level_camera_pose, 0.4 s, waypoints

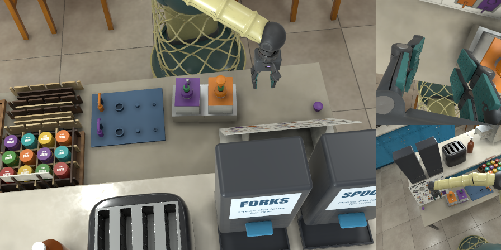R 189 1283 820, 1 100 -1, -100 1 0, 49. Camera 2289, -5 89 45, 100 5 0
R547821455501600499400501500049

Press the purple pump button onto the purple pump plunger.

R580841455501600499400501500049
